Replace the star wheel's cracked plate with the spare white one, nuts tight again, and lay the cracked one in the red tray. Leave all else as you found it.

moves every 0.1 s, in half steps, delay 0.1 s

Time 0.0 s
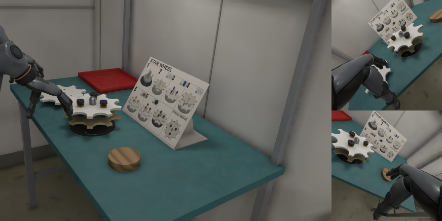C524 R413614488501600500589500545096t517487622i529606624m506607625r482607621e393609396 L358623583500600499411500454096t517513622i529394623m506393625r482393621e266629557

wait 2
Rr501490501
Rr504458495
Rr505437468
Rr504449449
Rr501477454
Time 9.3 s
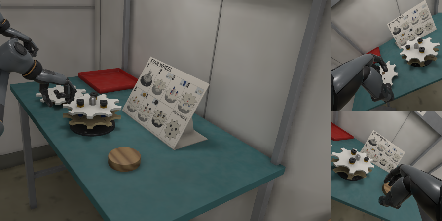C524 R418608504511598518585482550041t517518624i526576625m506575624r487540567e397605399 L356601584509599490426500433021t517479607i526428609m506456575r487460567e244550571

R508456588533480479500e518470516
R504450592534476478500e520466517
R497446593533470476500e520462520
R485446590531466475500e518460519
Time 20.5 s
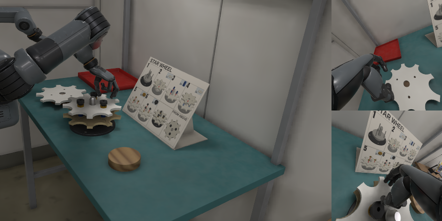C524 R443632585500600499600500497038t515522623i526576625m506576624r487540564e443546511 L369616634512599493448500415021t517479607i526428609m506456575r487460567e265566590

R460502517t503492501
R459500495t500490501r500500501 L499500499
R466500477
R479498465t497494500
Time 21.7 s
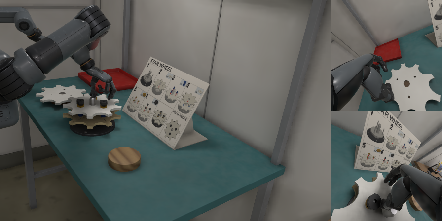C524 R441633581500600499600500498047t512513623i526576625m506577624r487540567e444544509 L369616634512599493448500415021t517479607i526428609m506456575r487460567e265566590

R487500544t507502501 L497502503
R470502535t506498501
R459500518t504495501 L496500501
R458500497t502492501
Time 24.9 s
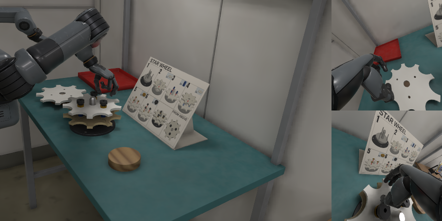C524 R441632590500600499600500497038t516523623i526577625m506577624r487540567e442547514 L369616634512599493448500415021t517479607i526428609m506456575r487460567e265566590

R480482508501500499500t500497500
R490474499t498498500
R476480473500504500500
R458490452500512500500t499500500 L503500500
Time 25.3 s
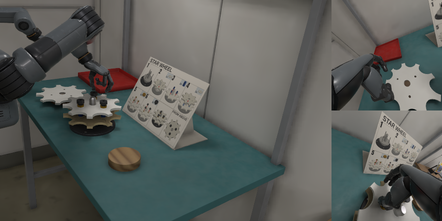C524 R436629592500600500600500497044t518517624i526577625m506577624r487540567e438545516 L368616634512599493448500414021t517479607i526428609m506456575r487460567e265566589

R466500463500536500500
R486504486500564500500
R499504499500590500500
R503498503500604500500
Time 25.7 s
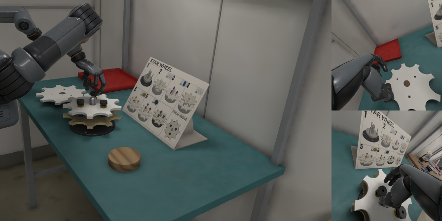C524 R430627585500600500596500471044t517516624i526577625m506577624r487540567e436545517 L368616634512599493448500415021t517479607i526428609m506456575r487460567e265566590

R501496501497610500500
R500498497497610500500e481544535
R500500497500610500500
R501500499501608499500
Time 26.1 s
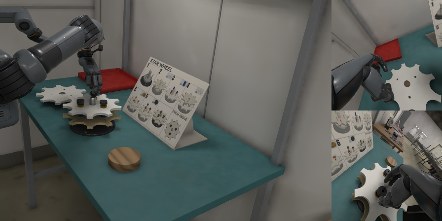C524 R430627585500600499544499410044t517517624i526577625m506577624r487540567e432555526 L369616635512599493448500415021t517479607i526428609m506456575r487460567e265566590

R503502497500608500500e525540497
R503502497500608500500
R501500499500610500500
R500500497500610500500
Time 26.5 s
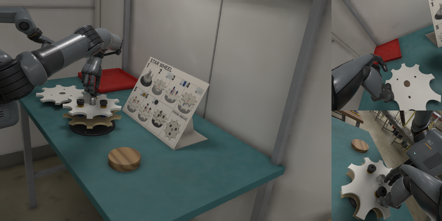C524 R430627585500600500464500407044t517517624i526577625m506577624r487540567e437564526 L369616635512599493448500415021t517479607i526428609m506456575r487460567e265566590

R500502497501610499500
R500502497503610500500
R500500497503610500500
R499498499501612501500
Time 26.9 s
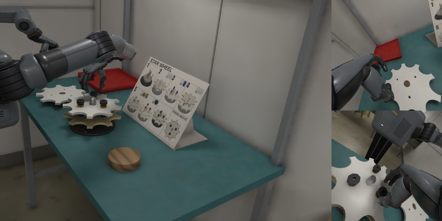C524 R430627585501600499411501454044t517517624i526577625m506577624r487540567e450563513 L369616634512599493448500415021t517479607i526428609m506456575r487460567e265566590

R497502497501610501500
R496508499503606500500 L497500500
R497510500503588500500
R497510500503568500500
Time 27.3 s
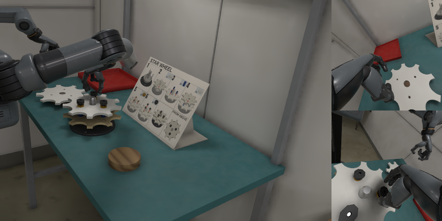C524 R430628584500600499410501544044t517517624i526577625m506577624r487540567e459557494 L369616634512599493448500415021t517479607i526428609m506456575r487460567e265566590

R499506501501536499500 L500500500
R500502500501510499500
hold
hold
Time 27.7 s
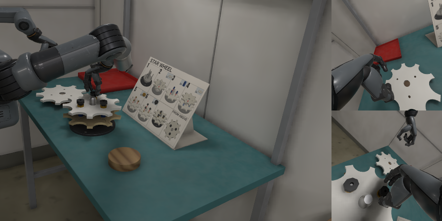C524 R429629585500600499428500570044t517517624i526577625m506577624r487540567e460553489 L368616634512599493448500415021t517479607i526428609m506456575r487460567e265566589

hold
hold
R503506500500528500500t500506500i499494500m500495500e493476490
R506512500500552500500t500511500i499488500m500489500
R503508497500536500500t500512500i499487500m500489500
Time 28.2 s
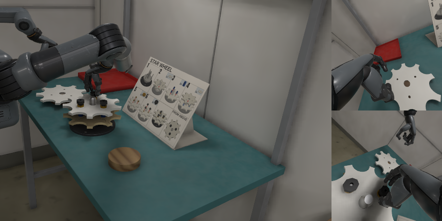C524 R430630585500600500434500575042t517518624i526575625m506576624r487540567e459551488 L368616634512599493448500415021t517479607i526428609m506456575r487460567e265566589

R500506497500508500500t500510500i499493499m500489500
R501506499501494499500t500503499i500496498m500499499r500500499
R503506497500490500500t502513496i499492497m500495497r500500497
R503506497500490500500t502523492i499488496m500492495
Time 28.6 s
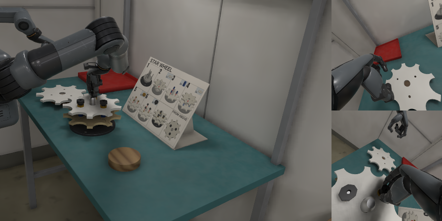C524 R430631585500600500445500584027t517525624i525568625m506568625r487540567e458548487 L368616634512599493448500415021t517479607i526428609m506456575r487460567e265566589

R501504499500490500500i499487496m500490496r500500497
R501500499499492499500t502523492i499484496m500488496r500500497
R501498499499486499500r500500497
R501496499500462500500r500500497
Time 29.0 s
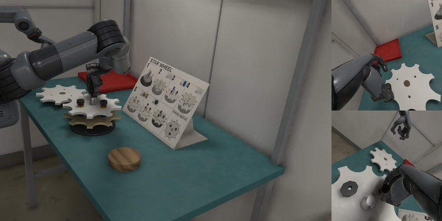C524 R430631584500600500440500580024t518528623i525568625m506569624r487540563e459550487 L368616634512599493448500415021t517479607i526428609m506456575r487460567e265566589

R501494499500434500500r500500497
R501494499499410501500
R501494499499394501500t501522492r500501498
R501494499501388501500
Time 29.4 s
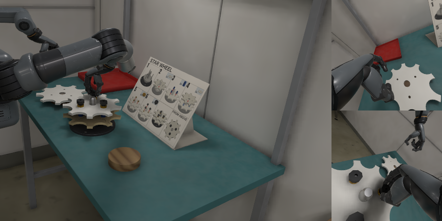C524 R430631584500600500416500555024t517528623i525568625m506569624r487540559e460558494 L368616634512599493448500415021t517479607i526428609m506456575r487460567e265566589

R501494499501390501500
R501494499500388500500r500501499e443522593 L500498497
R501494499499390499500
R501494499500390497500
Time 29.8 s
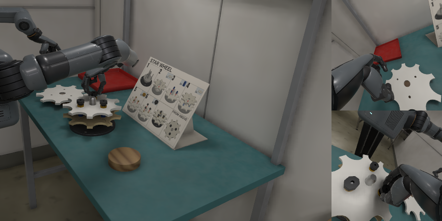C524 R431631585499600500407499464024t516527623i525567625m506569624r487541558e452566513 L368616635512599493448500414021t517479607i526428609m506456575r487460567e265566590

R501494499501388499500t503523493r500501499
R501494499500388500500
R501494499499390499500
R500494500500390500500e460454514
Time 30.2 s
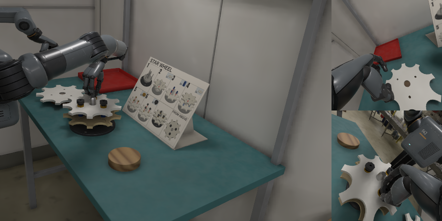C524 R431631585500600501454500411024t516527623i525567625m506568624r487542557e439567526 L368616635512599493448500415021t517479607i526428609m506456575r487460567e265566590

R501494499500388500500t504524492i499487496
R501494499500390500500
R501494499500392500500
R500496497500410500500
